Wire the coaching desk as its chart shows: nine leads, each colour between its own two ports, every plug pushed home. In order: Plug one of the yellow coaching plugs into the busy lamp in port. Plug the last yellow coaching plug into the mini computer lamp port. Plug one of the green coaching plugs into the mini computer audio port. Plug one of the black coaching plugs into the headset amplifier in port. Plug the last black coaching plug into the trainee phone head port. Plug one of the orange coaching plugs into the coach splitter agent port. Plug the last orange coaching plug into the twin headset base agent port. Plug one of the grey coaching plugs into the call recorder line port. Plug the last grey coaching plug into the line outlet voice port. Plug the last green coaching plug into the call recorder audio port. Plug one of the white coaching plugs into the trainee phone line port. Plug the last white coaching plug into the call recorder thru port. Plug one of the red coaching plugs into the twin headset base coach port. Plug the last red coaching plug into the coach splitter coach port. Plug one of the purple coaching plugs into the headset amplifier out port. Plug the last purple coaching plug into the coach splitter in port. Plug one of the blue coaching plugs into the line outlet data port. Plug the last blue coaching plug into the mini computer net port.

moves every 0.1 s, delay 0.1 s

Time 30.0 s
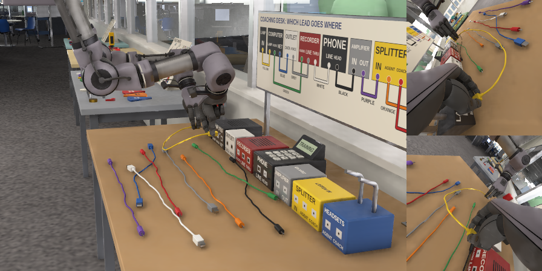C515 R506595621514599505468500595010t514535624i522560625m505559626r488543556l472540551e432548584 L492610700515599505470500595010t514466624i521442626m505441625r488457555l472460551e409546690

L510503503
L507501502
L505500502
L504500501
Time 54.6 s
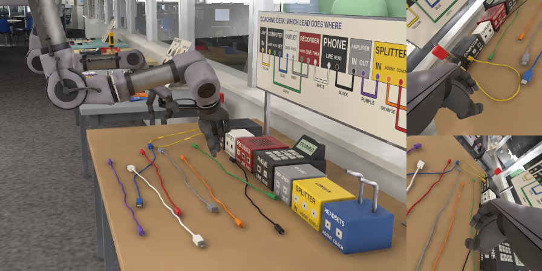C515 R508596574521598496504503600029t515525624i522569625m505569626r489540567l473538559e421551548 L461602702492600501401492511029t515475624i522431626m505431625r489460566l473462559e362547685

R507496489499502496500 L515499498501482500500
R508496489498502496500 L515500497501481499500
R508496489498501496500 L515501497501481499500
R509495489498501496500 L516502497501481499500
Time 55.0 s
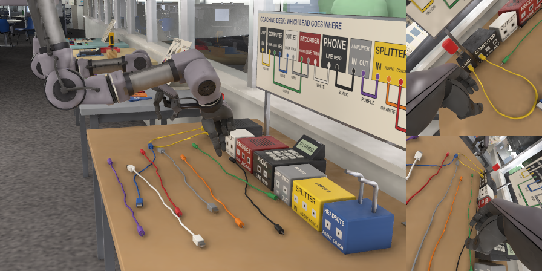C515 R512594569527596493507505600029t515525624i522569625m505569626r489540567l473538559e421550544 L468602700492600499402492480029t515475624i522431626m505431625r489460566l473462559e371552671

R509495488498502496500 L516502497501482498500
R508495489499502496500 L515504497501483498500
R507496490499501496500 L514505498501485498500
R506497491499501497500 L512504498501488498500
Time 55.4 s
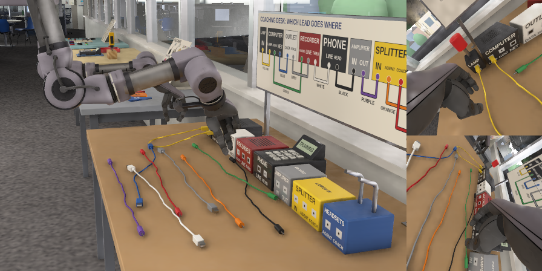C515 R516592564532594491510507599029t515525624i522569625m505569626r489540567l473538559e421550541 L474603699495600498409494458029t515475624i522431626m505431625r489460566l473462559e377553664

R505498494499501498500 L509502499501492499500
R503499496 L505502499500495499500
R501499498499500499500 L503502500500497499500
hold
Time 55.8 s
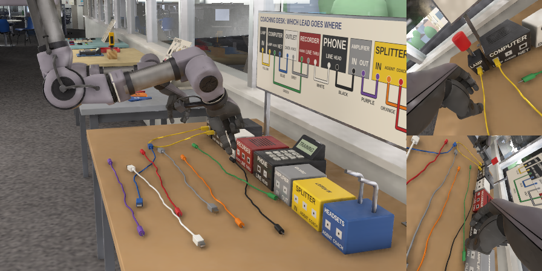C515 R518591562534593489511508599029t515525624i522569625m505569626r489540567l473538559e422549539 L477604699497600498415496448029t515475624i522431626m505431625r489460566l473462559e381553660

R500500500
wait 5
L499500501
hold
L500500500
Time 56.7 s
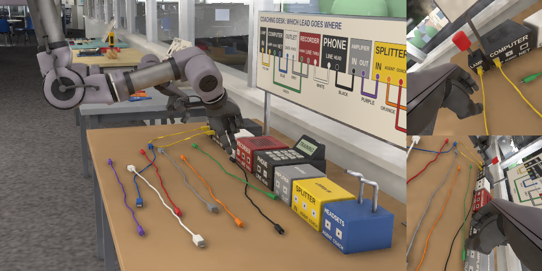C515 R518591561535593488511508599029t515525624i522569625m505569626r489540567l473538559e422549539 L477605699497600498415497448029t515475624i522431626m505431625r489460566l473462559e381553660

hold
B500499499
B502491491
B504477478
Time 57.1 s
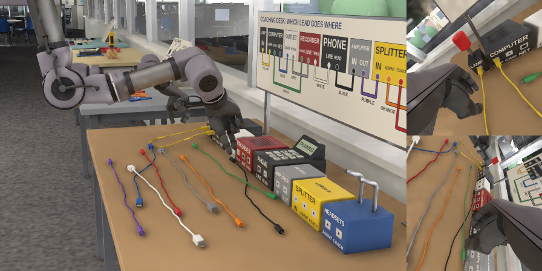C515 R518591561535593488511508599029t515525624i522569625m505569626r489540567l473538559e422549537 L478605699497600498415497448029t515475624i522431626m505431625r489460566l473462559e382553659

B505464467
B505460464
B504467470
B502483485
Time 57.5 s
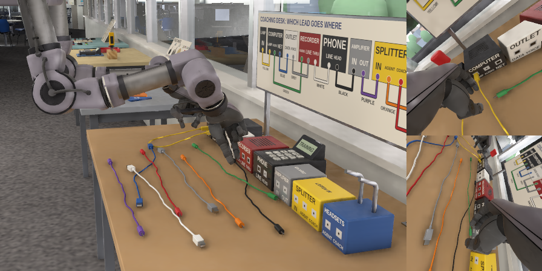C515 R518590537534593485519508598029t515525624i522569625m505569626r489540567l473538559e420549523 L489605678497600498411497455029t515475624i522431626m505431625r489460566l473462559e390553647

hold
L499499505
hold
hold
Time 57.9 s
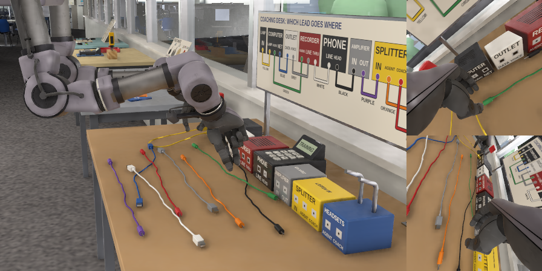C515 R517591530533593485522508597029t515525624i522569625m505569626r489540567l473538559e419549518 L492605672497600499410497458029t515475624i522431626m505431625r489460566l473462559e393553643

hold
hold
hold
hold
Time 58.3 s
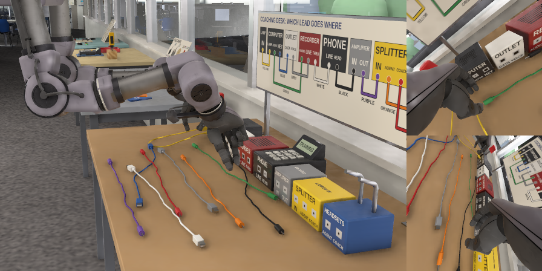C515 R517591530533593485522508597029t515525624i522569625m505569626r489540567l473538559e419549518 L492605671497600498410497458029t515475624i522431626m505431625r489460566l473462559e392553643

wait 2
L501504499t500496500i500505500m500504500
L502509498500501500500t500497499i500503499m500501499
L503516497t501493499i500505499m500504499r500500499l500500499
L503521497500501500500t500498500i500502500m500502500r500500501l500501500
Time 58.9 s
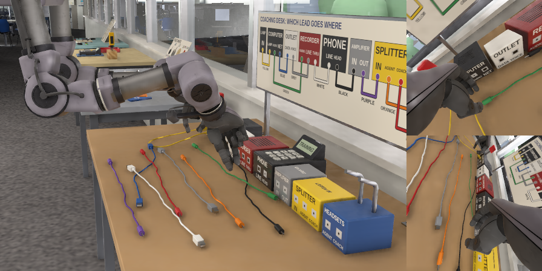C515 R517591530533593485522508597029t515525624i522569625m505569626r489540567l473538559e419549518 L493607671497600498409496458024t515473624i522434626m505433625r489460566l473462559e393553643

L502520497i500501500m500501500r500500499
L502517498t500495499i500504499m500503499r500500498l500500499
L501515499t500499500i500500499m500501500r500500499l500499500
L500513499t500497499i500502500m500502500
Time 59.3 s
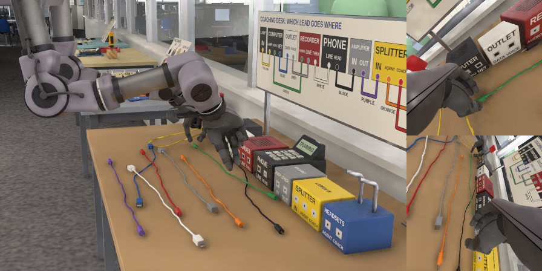C515 R517591530533593485522508597029t515525624i522569625m505569626r489540567l473538559e419549518 L494615670497600498409496459019t515470624i522437625m505435625r489460565l473463559e395553643

L500510499t500502501i500498501m500499501r500500502l500500501
L500507500t500499500m500500501r500500501
Lt500502501
L499502500
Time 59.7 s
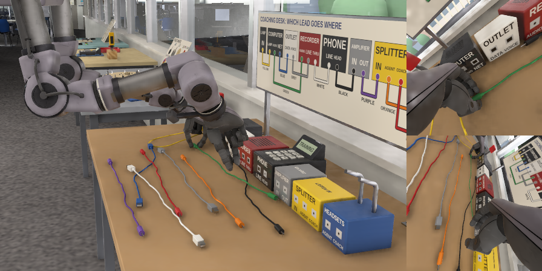C515 R517591530533593485522508597029t515525624i522569625m505569626r489540567l473538559e419549518 L494619670497600498409497459016t515469624i522438625m505436625r489460566l473462559e396553643

Li500497500
Li500497501
Li500497501
L499501500i500497501
Lt500498500i500499500m500501500
L499501500t500495500i500504500m500505500
Lt500495500
